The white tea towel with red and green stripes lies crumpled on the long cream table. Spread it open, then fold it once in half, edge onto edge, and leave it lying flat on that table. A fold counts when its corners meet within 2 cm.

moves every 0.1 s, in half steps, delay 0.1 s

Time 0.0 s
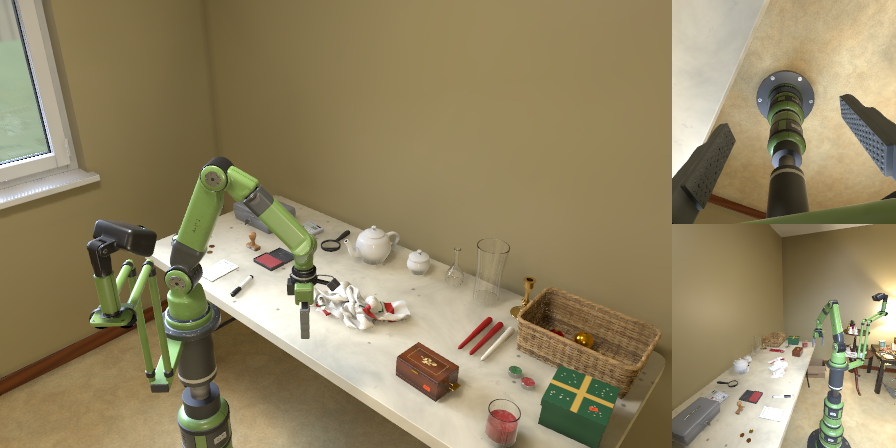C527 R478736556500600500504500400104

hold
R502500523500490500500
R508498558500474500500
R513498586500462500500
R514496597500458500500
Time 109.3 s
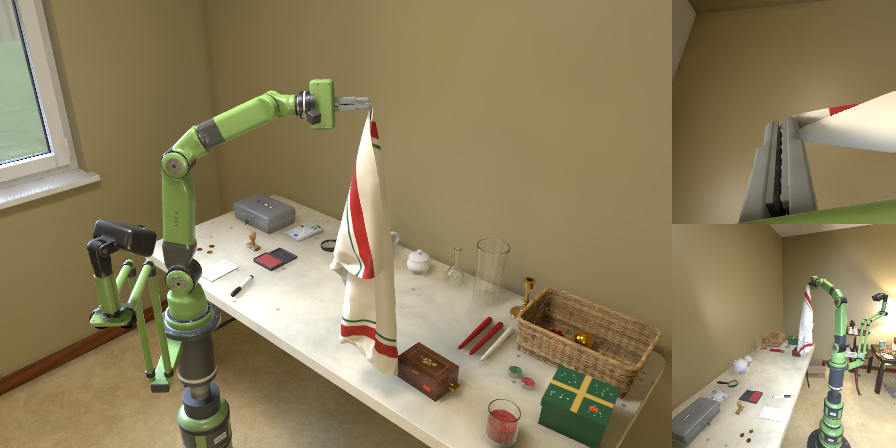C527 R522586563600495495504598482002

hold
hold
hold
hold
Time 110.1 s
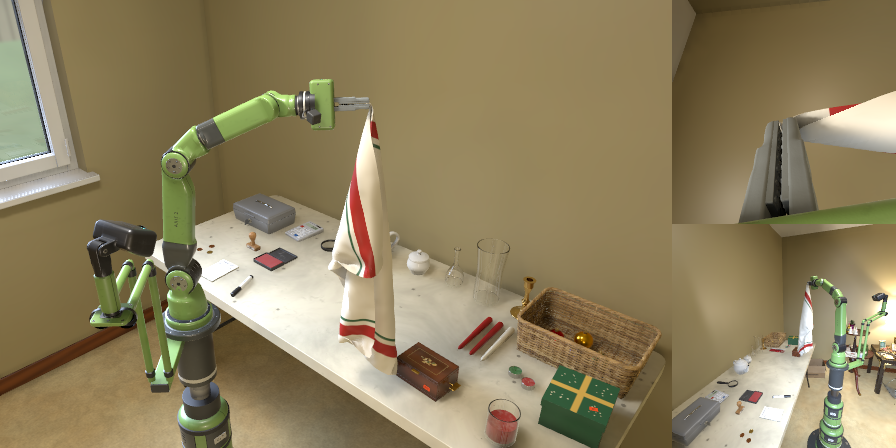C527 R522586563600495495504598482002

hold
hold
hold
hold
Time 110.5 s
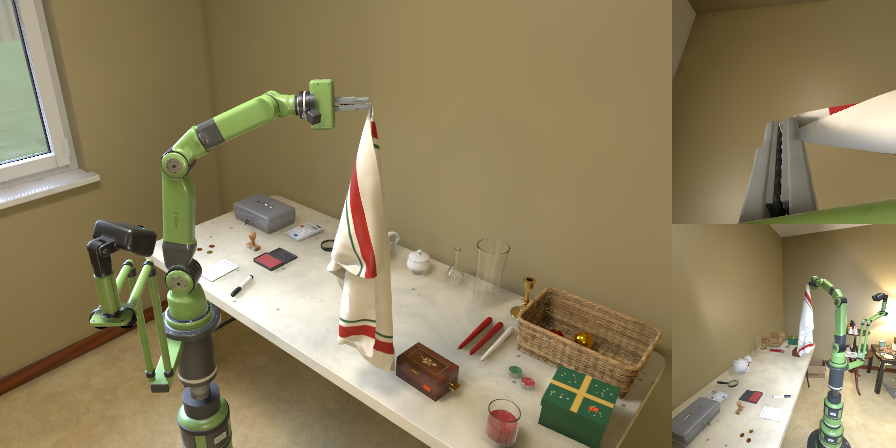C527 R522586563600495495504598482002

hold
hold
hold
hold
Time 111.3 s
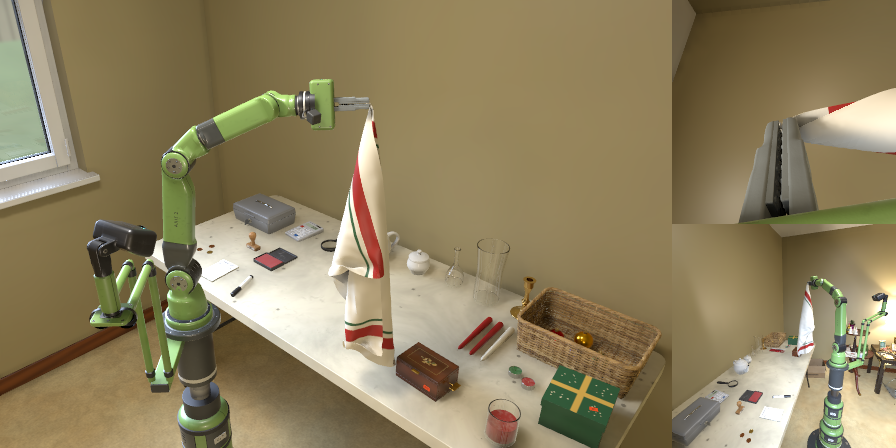C527 R522586563600495495504598482002

hold
hold
hold
hold
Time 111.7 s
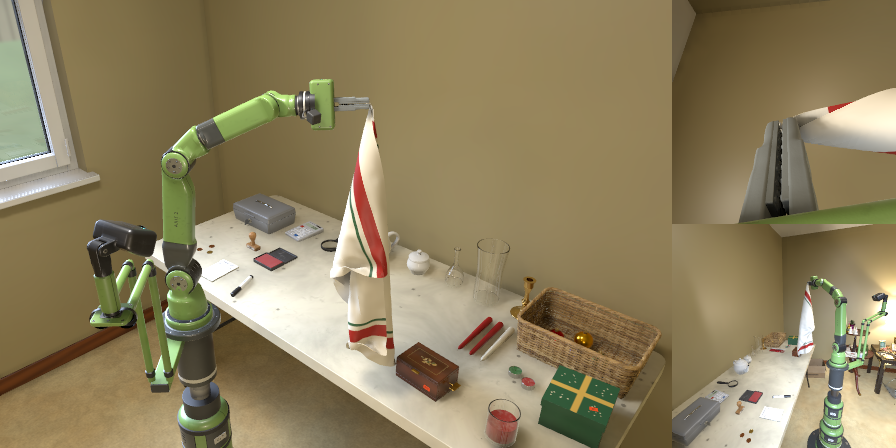C527 R522586563600495495504598482002

hold
hold
R485518488498502514500
R471536476496506530500
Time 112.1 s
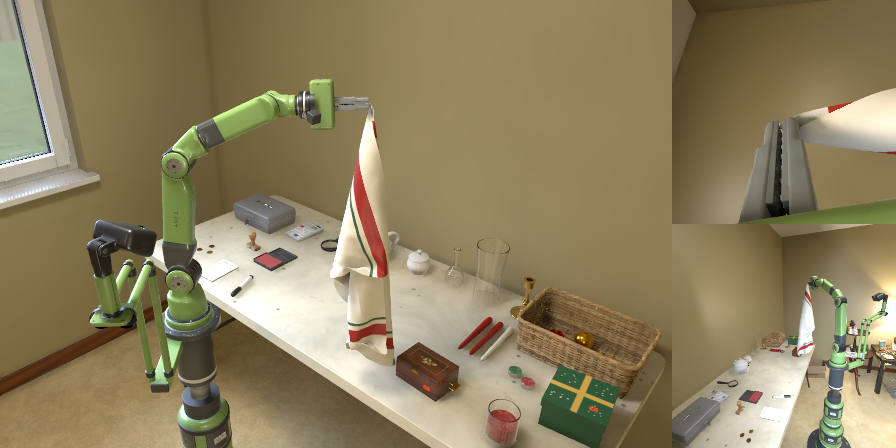C527 R522586563600496495503598482002

R464546480498506539500
R470552494500502541500
R479554511504498540500
R483554525508496539500
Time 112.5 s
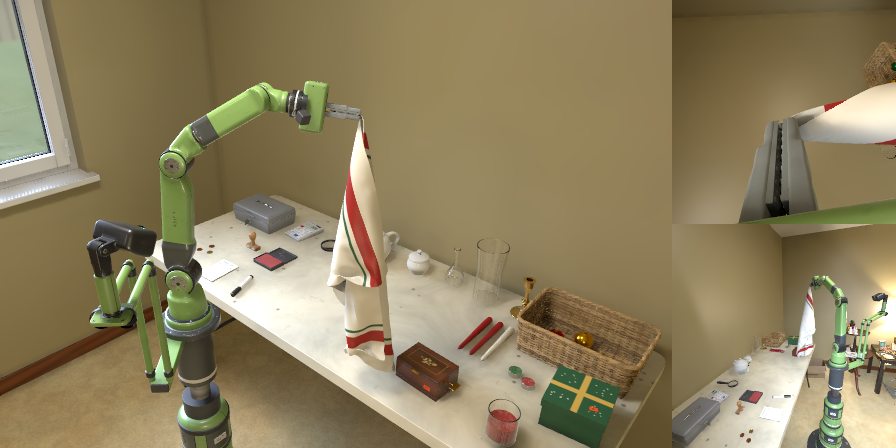C527 R515595561597521492478596481002

R487554536510496540500
R489554543510496540500
R490556547510494540500
R486560552512494540500
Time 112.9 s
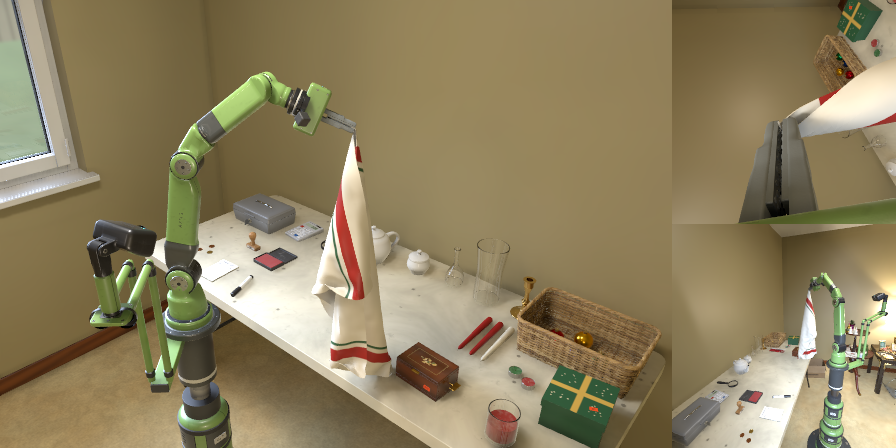C527 R513604566590544496456589485002

R484566562512496540500
R482570570510498540500
R481578580510498540500
R480582584510498540500
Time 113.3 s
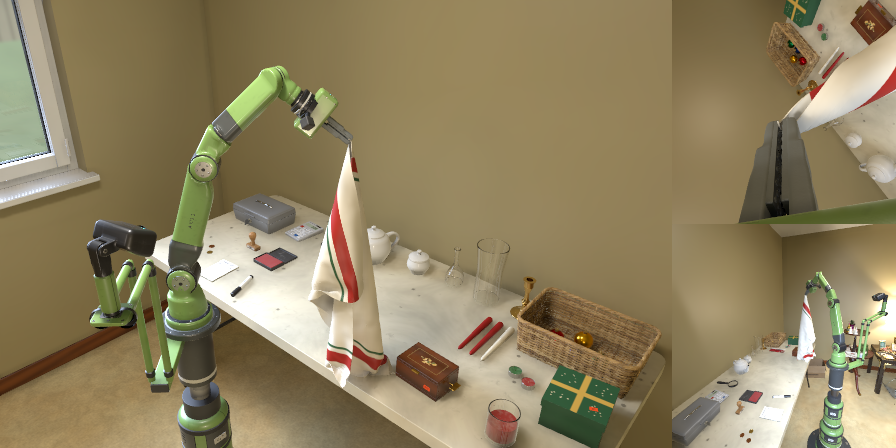C527 R510617578575566502435575490002

R477584587510498542500
R475584587508500541500
R477584587508500539500
R477582589508500539500
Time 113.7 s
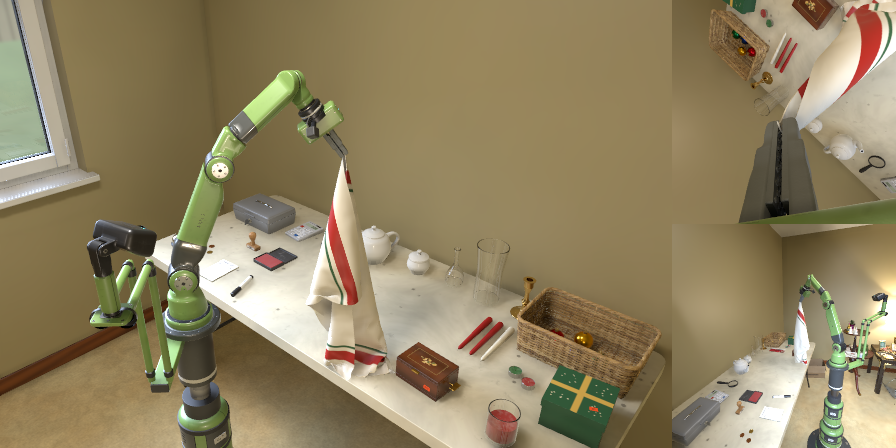C527 R505635597552585508415552494002

R477580587505500536500
R477582587502500533500
R475582587498502531500
R478580585496502530500
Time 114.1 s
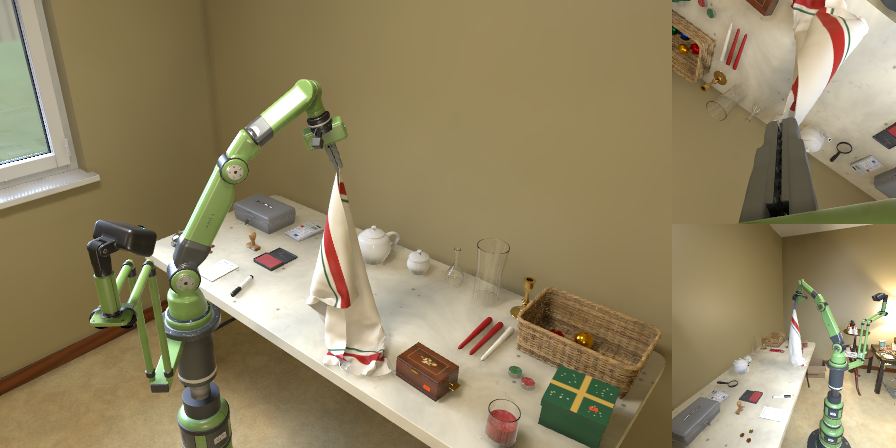C527 R501651614530595510405531495002

R478578585495502528500
R479574579495502526500
R484550552498502516500
R494520521
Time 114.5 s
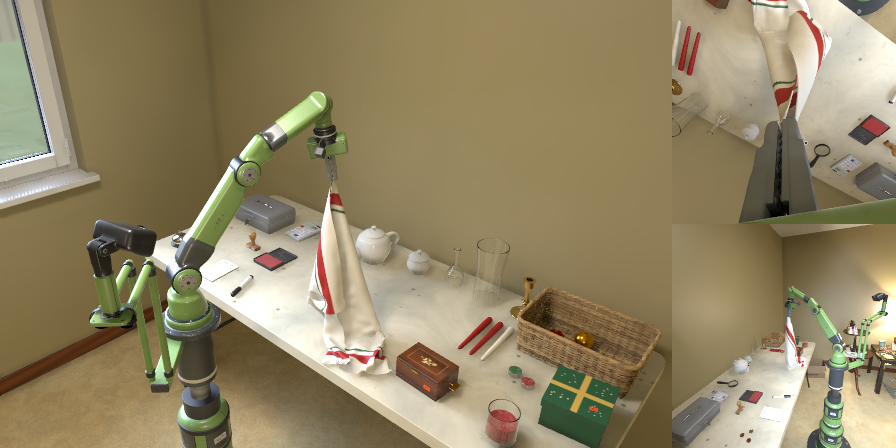C527 R496666631512599506401513496002

hold
hold
hold
hold
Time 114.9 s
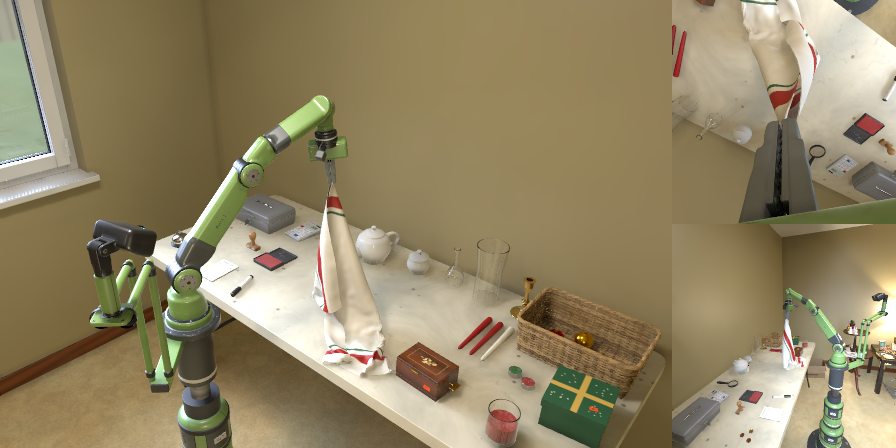C527 R496668632511599506401512497002

R500500500499500502500
hold
hold
hold
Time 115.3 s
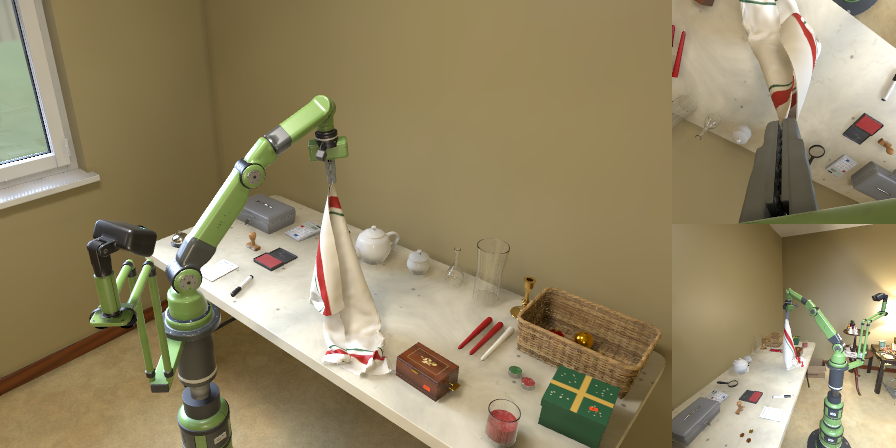C527 R496667632511599506401511497002

hold
hold
hold
hold
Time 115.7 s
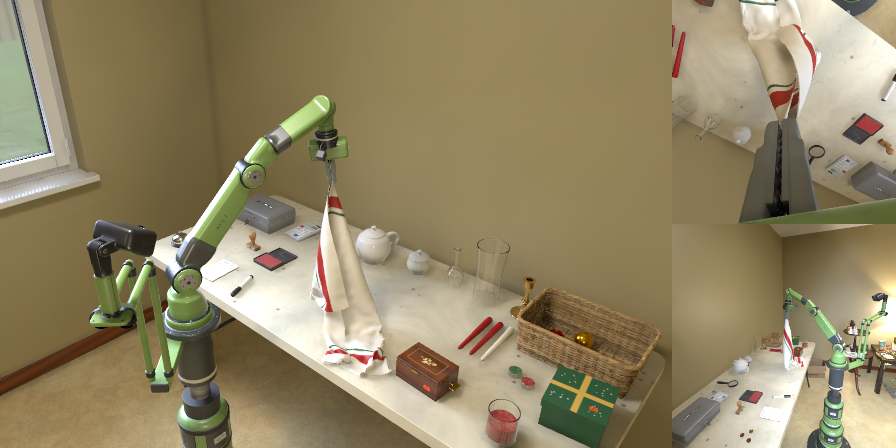C527 R496667632511599506401511497002

hold
hold
hold
hold
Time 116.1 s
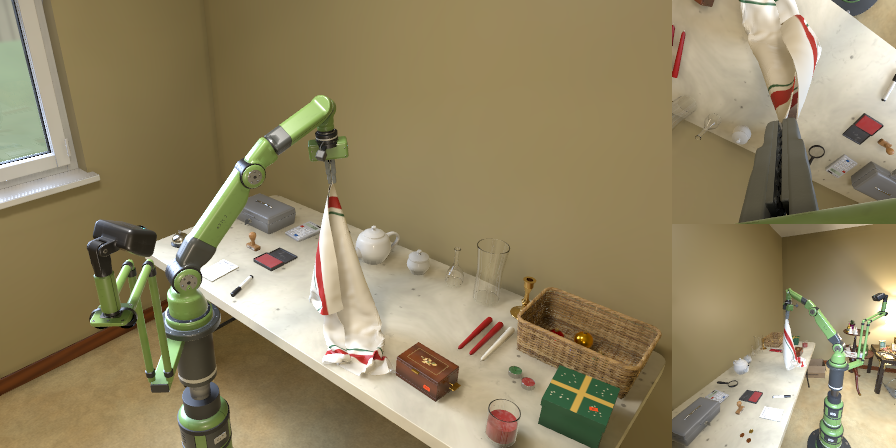C527 R496668632511599506401511497002

hold
hold
hold
hold
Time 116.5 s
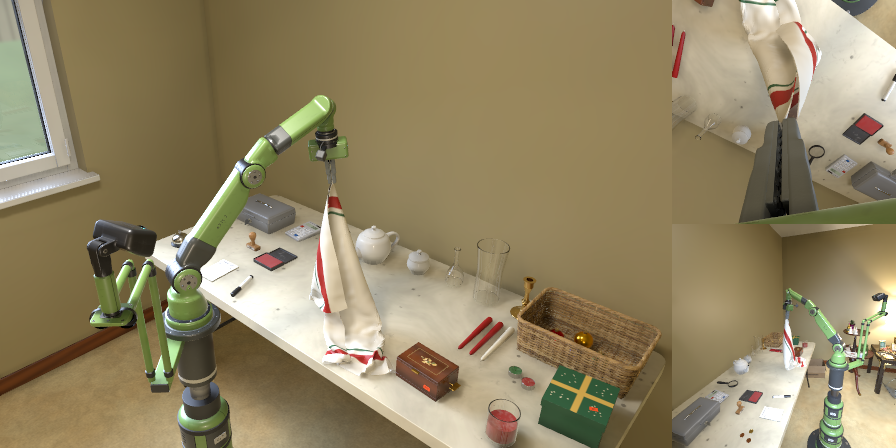C527 R496667632511599506401511497002

hold
hold
hold
hold
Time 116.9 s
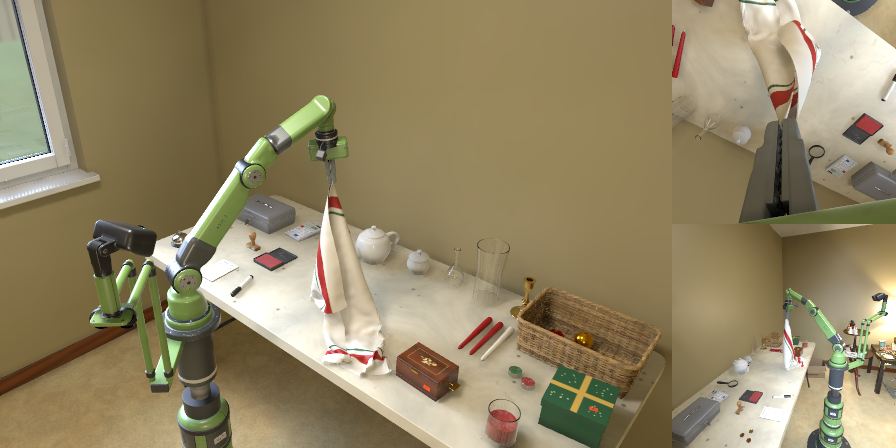C527 R496667632511599506401511497002

hold
hold
R501496498501500498500
R505482487500498492500
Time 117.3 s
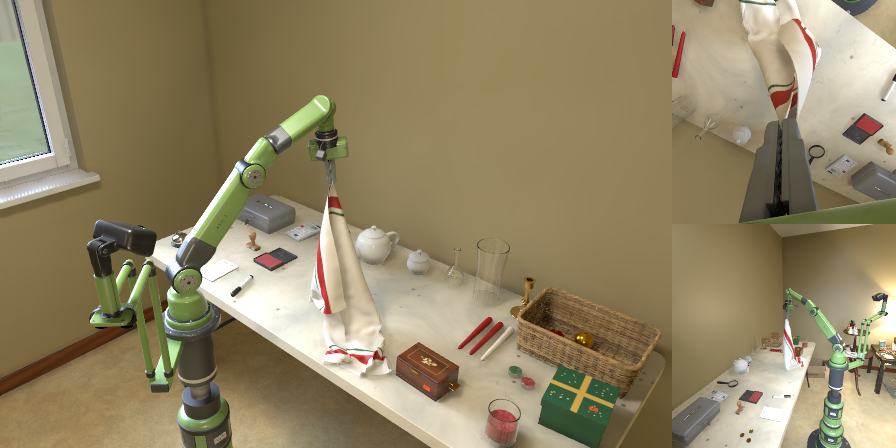C527 R496667632511599506401511497002

R511466474500494484500
R512458468501494480500
R515452465502492478500
R520438454501490473500
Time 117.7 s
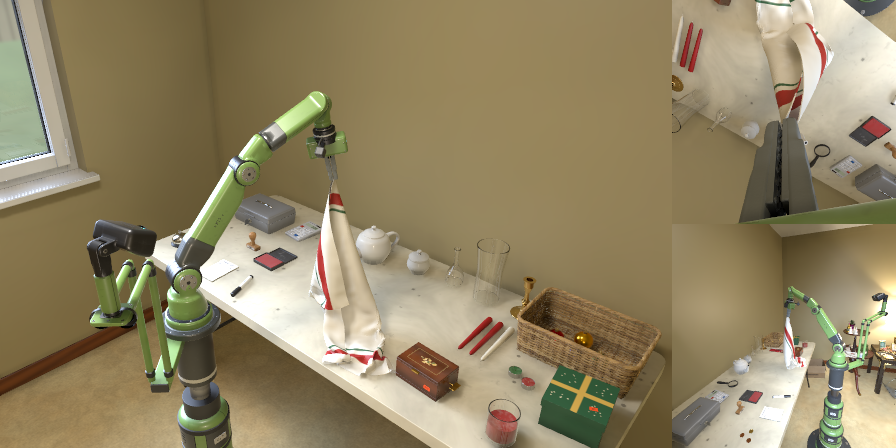C527 R498661627521597507403522493002

R526420441500488467500
R528408433500486461500
R528408431500486461500
R528408431498486460500
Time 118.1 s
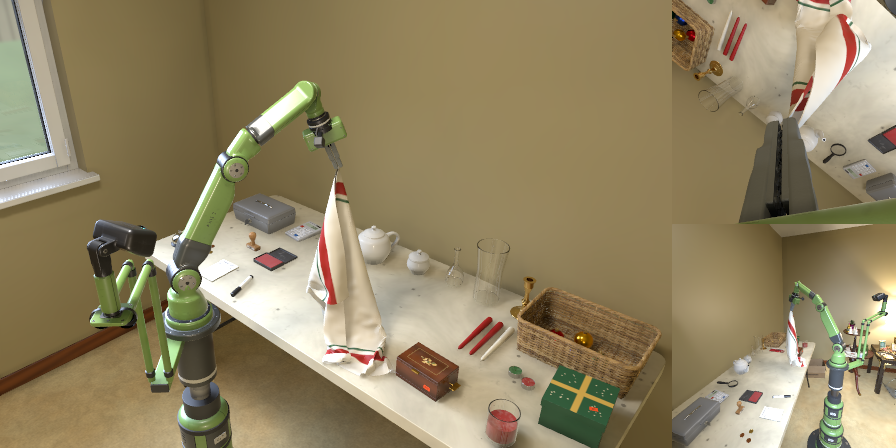C527 R503645615542590510411543485002

R529410429498488460500
R527414428494488461500
R525418428489490462500
R522424433485492461500
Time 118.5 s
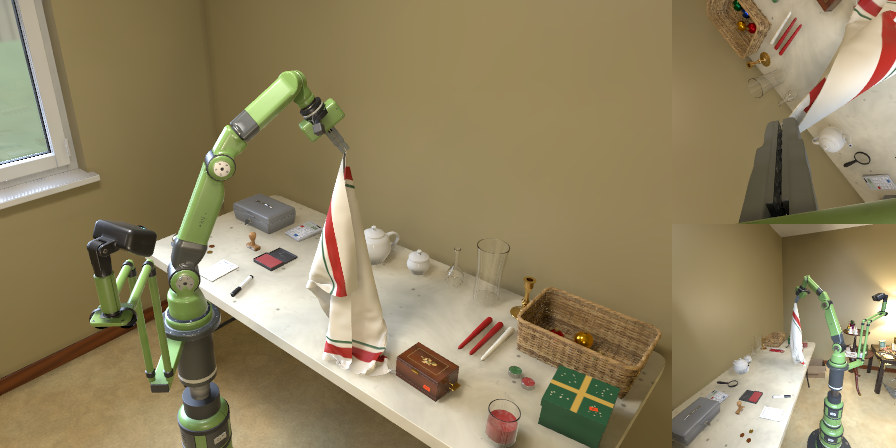C527 R509628601563576513427564476002

R518430439481494462500
R516438446480496464500
R513442452479498463500
R510442453479498463500
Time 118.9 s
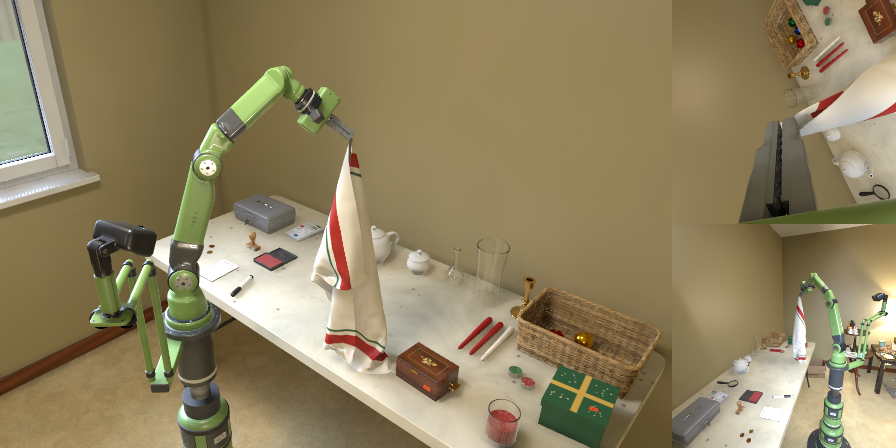C527 R512615589580559507446577465002

R510442453476498465500
R510442453476498465500
R510444455476498465500
R508444453476498465500
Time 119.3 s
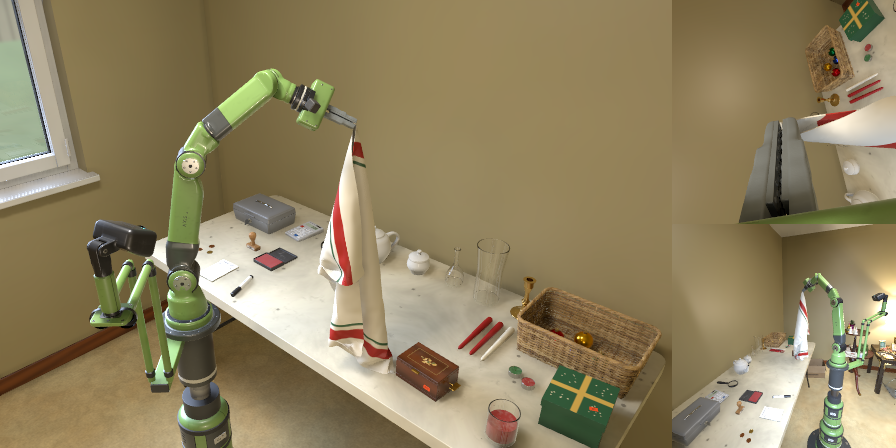C527 R514603580592539501466581452002

R509446451476500467500
R511448449474502466500
R512450445471502468500
R516454440470504472500
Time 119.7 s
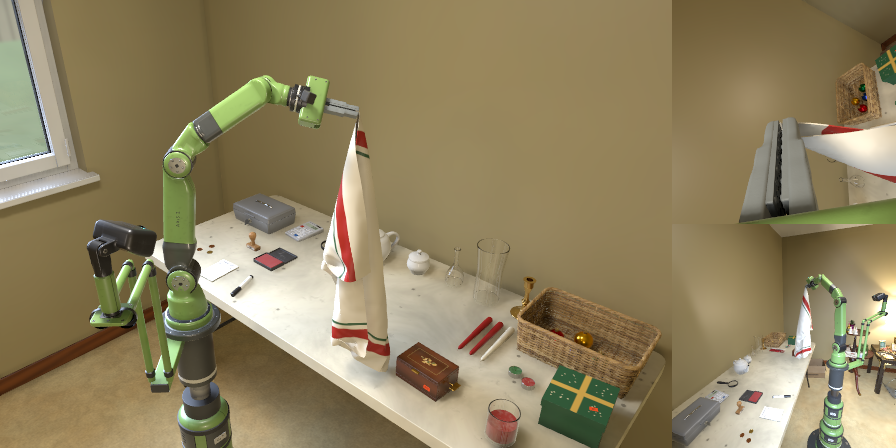C527 R516593570598517496484577438002

R516460438467508475500
R521470435466510481500
R522476433465512483500
R523482434466514487500
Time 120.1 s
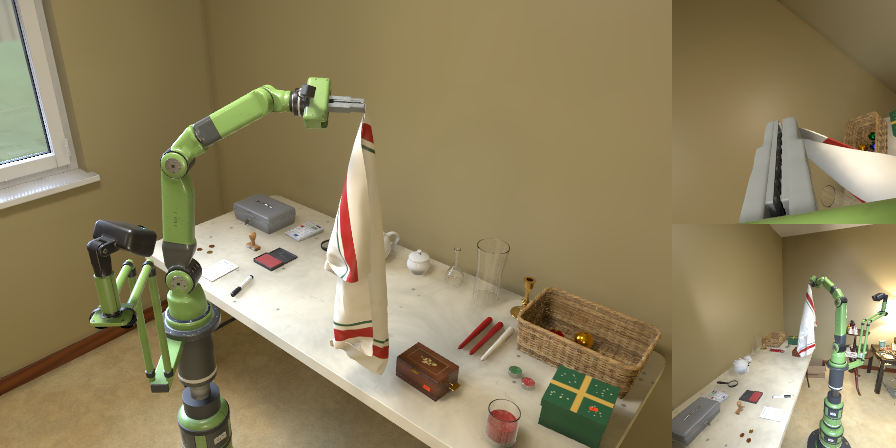C527 R520586558599500490492563423002

R524488440470514490500
R521492450475512493500
R519496458479510494500
R518500463482510497500
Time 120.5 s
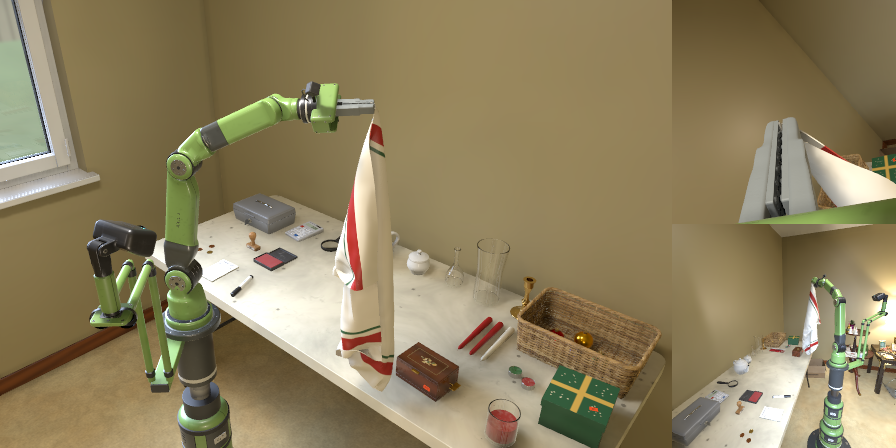C527 R525584547598491482488547412002

R517502467485510500500
R512502478
R504500491496502499500
R501500498
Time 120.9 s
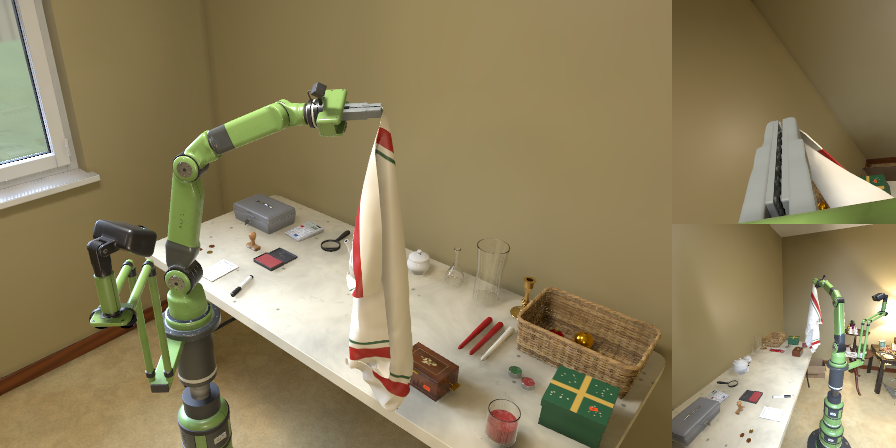C527 R527584541597489478484540410002

hold
hold
hold
hold
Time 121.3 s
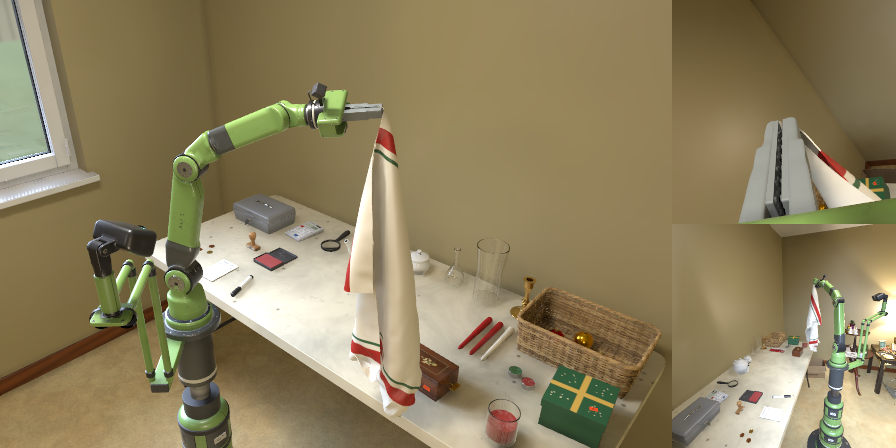C527 R527584541597488478484539409002

hold
hold
hold
hold
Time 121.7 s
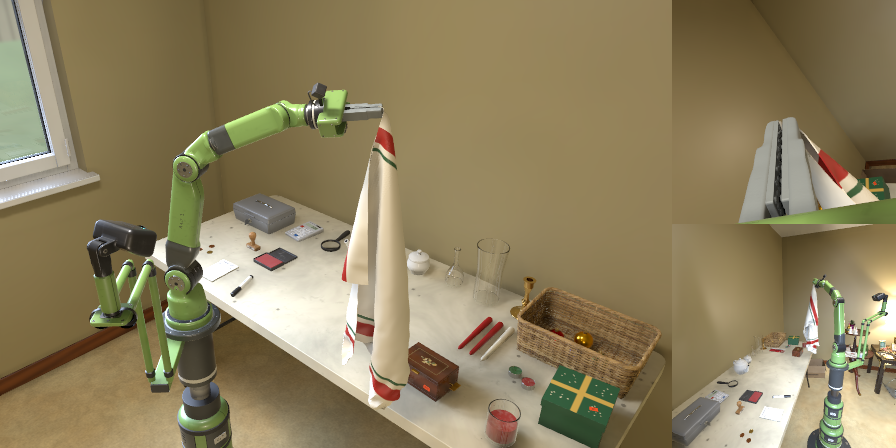C527 R527584541597488478484539409002

hold
hold
hold
hold
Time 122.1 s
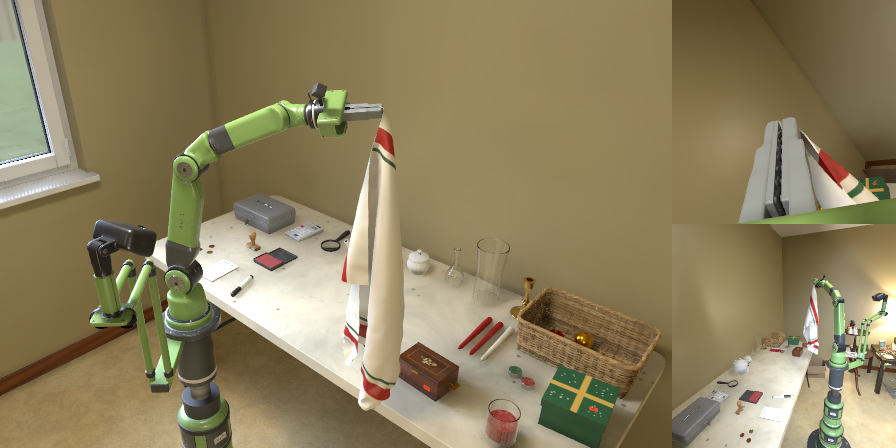C527 R527584541597488478484539409002

hold
hold
hold
hold
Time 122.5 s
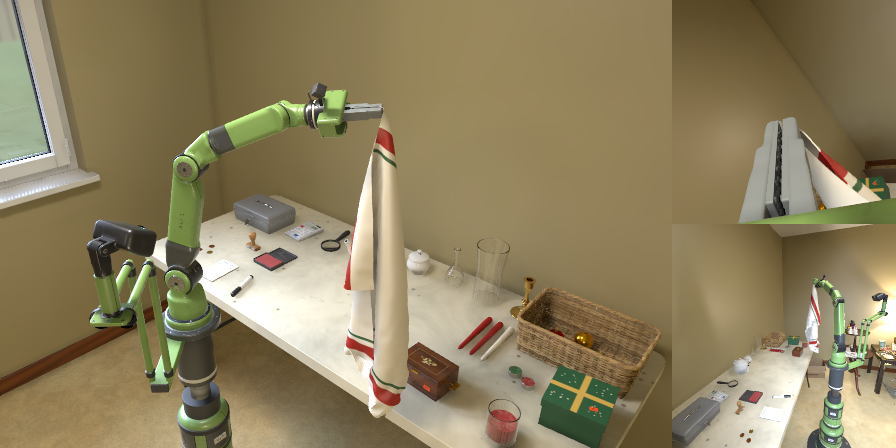C527 R527584541597488478484539409002

hold
hold
hold
hold
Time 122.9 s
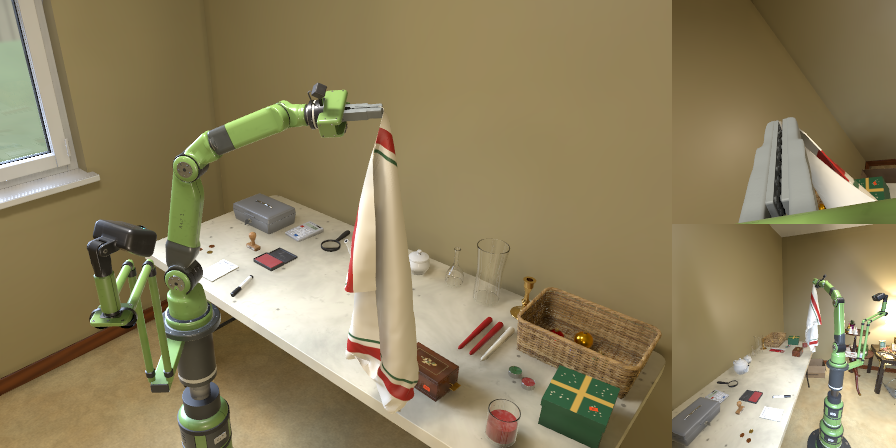C527 R527584541597488478484539409002

hold
hold
hold
hold
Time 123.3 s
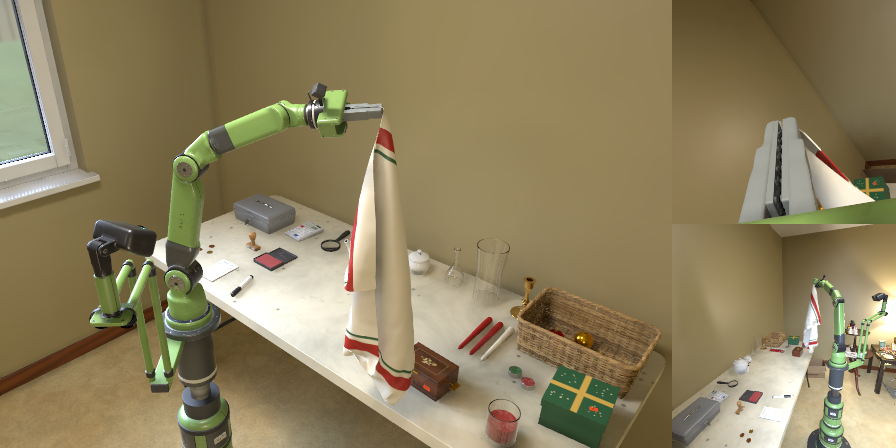C527 R527584541597488478484539409002

hold
hold
hold
hold
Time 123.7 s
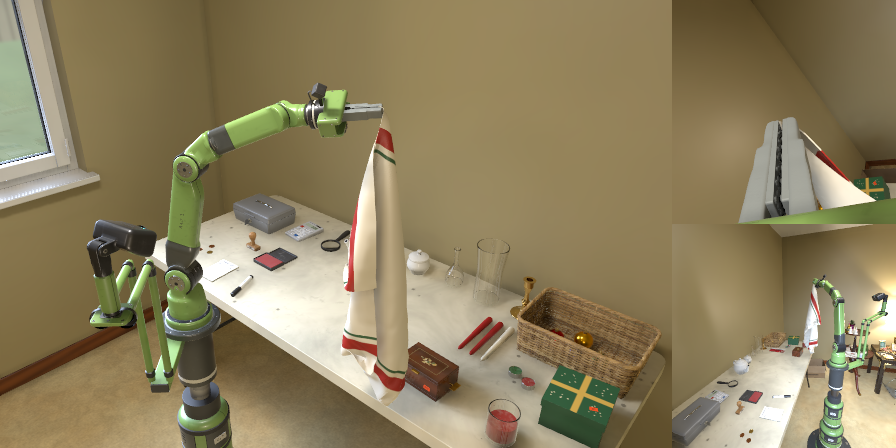C527 R527584541597488478484539409002

hold
hold
hold
hold
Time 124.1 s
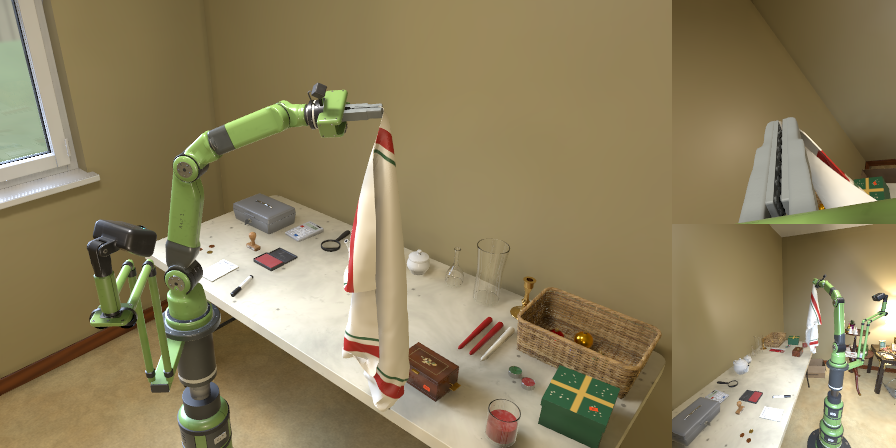C527 R527584541597488478484539409002

hold
hold
hold
hold
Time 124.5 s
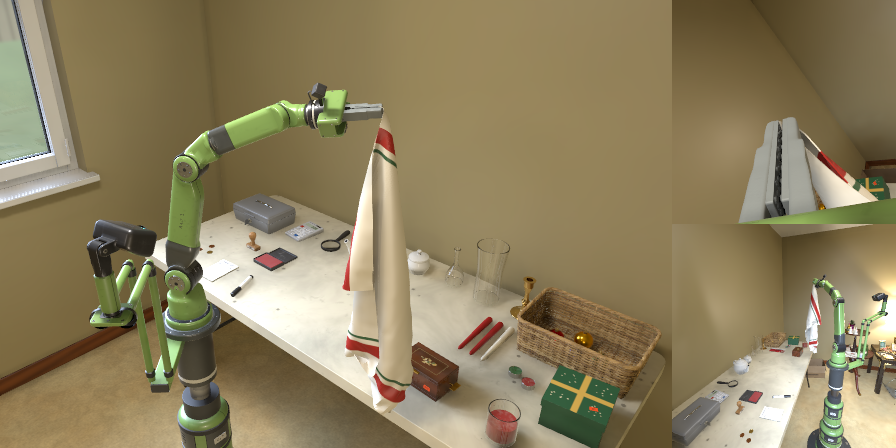C527 R527584541597488478484539409002

hold
hold
hold
hold
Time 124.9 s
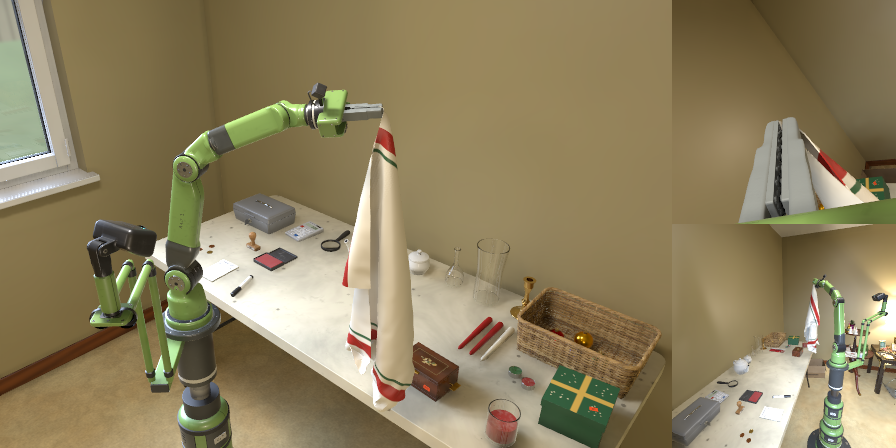C527 R527584541597488478484539409002

hold
hold
hold
hold
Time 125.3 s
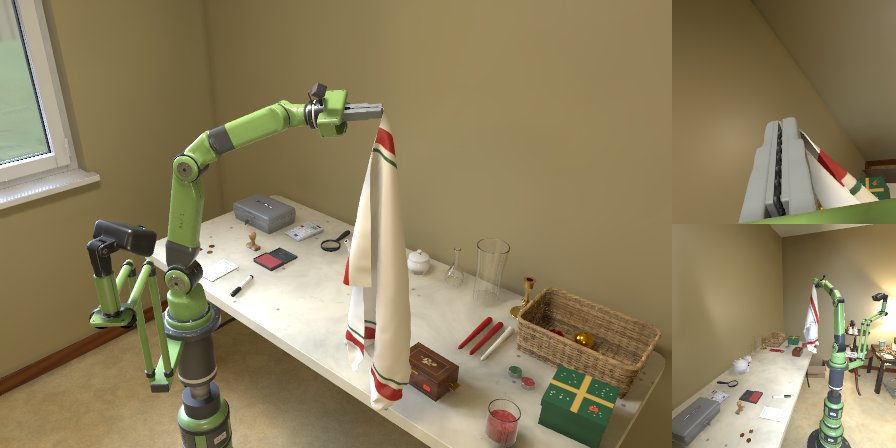C527 R527584541597488478484539409002

hold
hold
hold
hold
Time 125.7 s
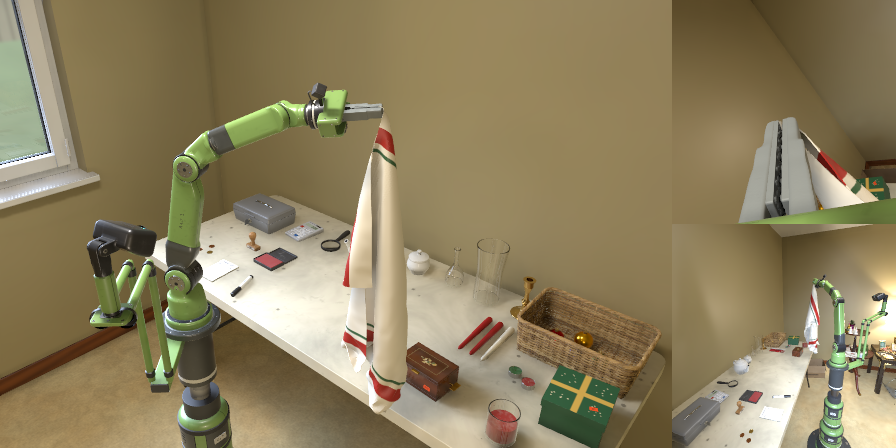C527 R527584541597488478484539409002

hold
hold
hold
hold
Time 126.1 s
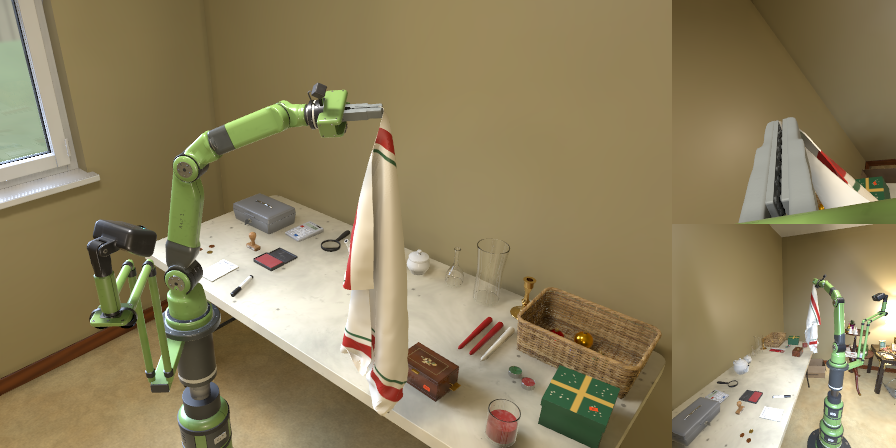C527 R527584541597488478484539409002

hold
hold
hold
hold
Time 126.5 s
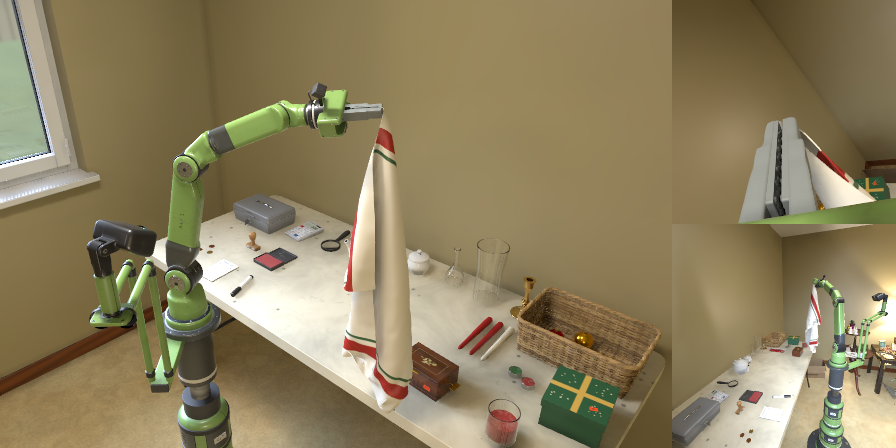C527 R527584541597488478484539409002

hold
hold
hold
hold
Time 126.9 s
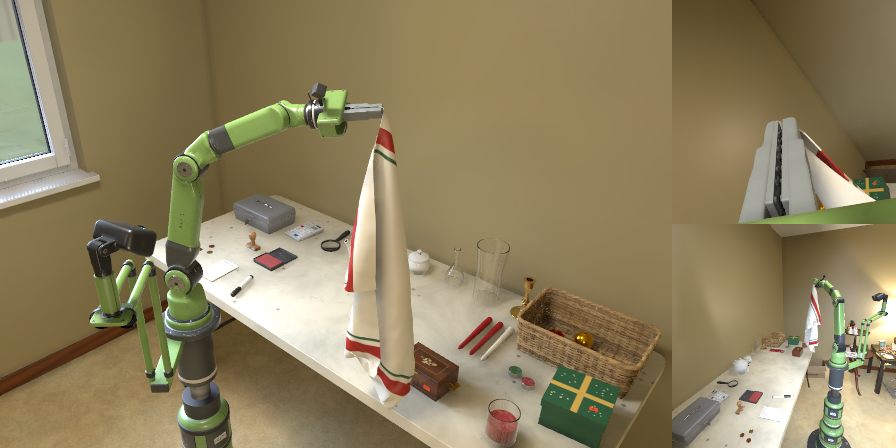C527 R527584541597488478484539409002

hold
hold
hold
hold
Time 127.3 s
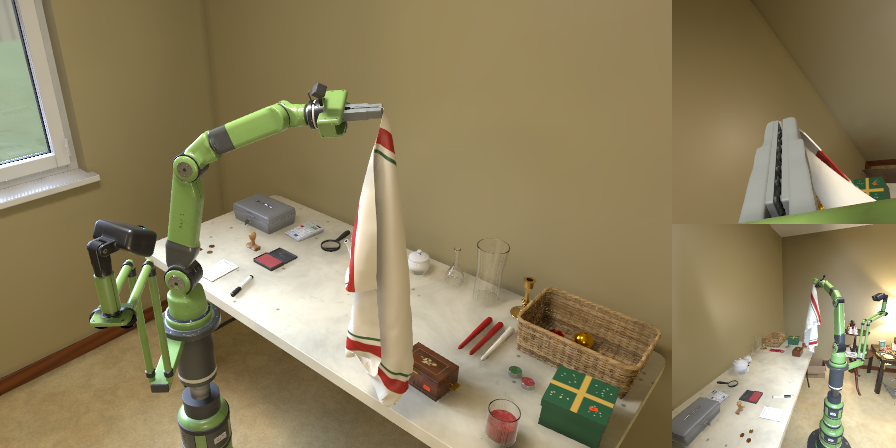C527 R527584541597488478484539409002

hold
hold
hold
hold
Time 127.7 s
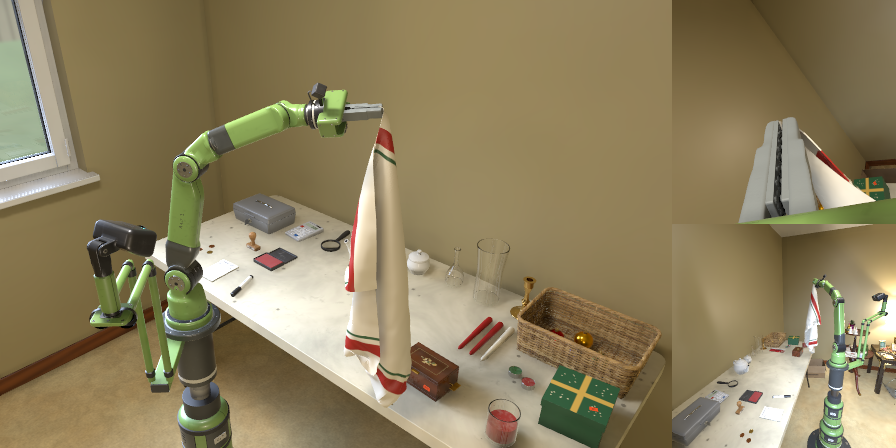C527 R527584541597488478484539409002

hold
hold
hold
hold
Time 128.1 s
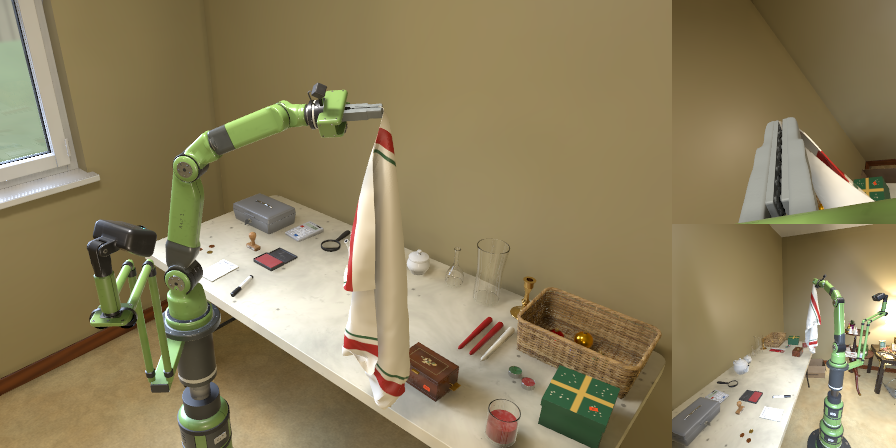C527 R527584541597488478484539409002

hold
hold
hold
hold
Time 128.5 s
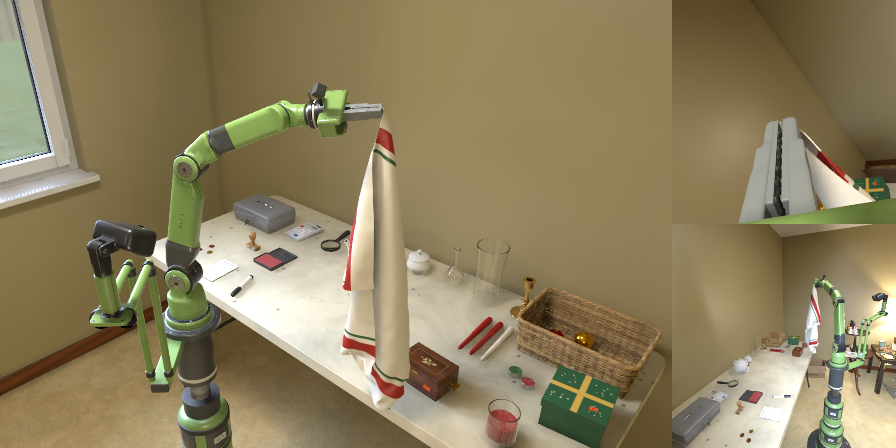C527 R527584541597488478484539409002

hold
hold
hold
hold
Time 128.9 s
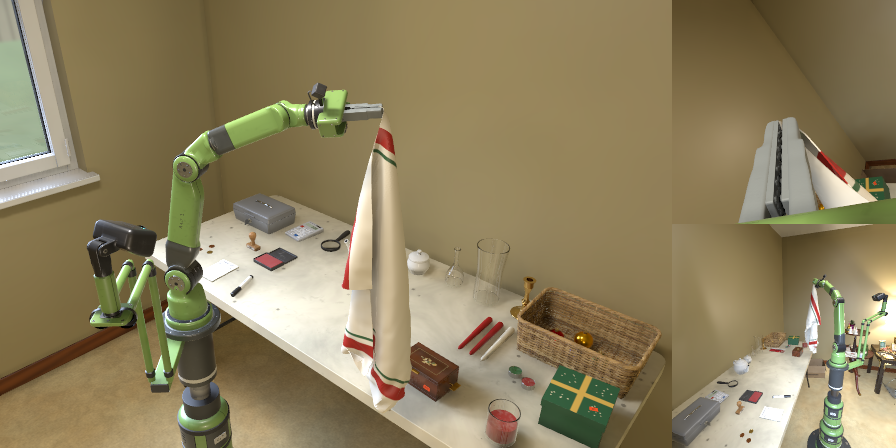C527 R527584541597488478484539409002

hold
hold
hold
R498502501499492502500
